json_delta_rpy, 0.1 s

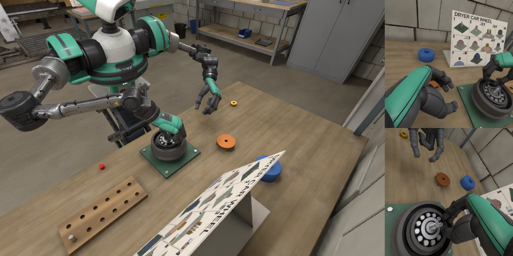R 542 -80 967, 0 0 -100, 65 76 0, 13, tips 15 31 125, 24 59 125, 7 60 125, -10 43 57, -22 42 51. L 510 102 993, 0 -74 -67, -100 0 0, 28, tips 15 -25 124, 24 -68 125, 6 -68 125, -10 -41 66, -22 -40 60. Base. Camera 942 -368 1471, -53 51 -68, 69 72 0

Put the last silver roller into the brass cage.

{"right": {"position": {"x": 0.6, "y": -1.4, "z": 10.4}, "grip": 0.29, "thumb": {"thumb_x": 0.0, "thumb_y": 1.3, "thumb_z": 0.8}, "ring": {"ring_x": 0.1, "ring_y": -1.5, "ring_z": 3.7}, "little": {"little_x": 1.0, "little_y": -1.5, "little_z": 3.5}}}
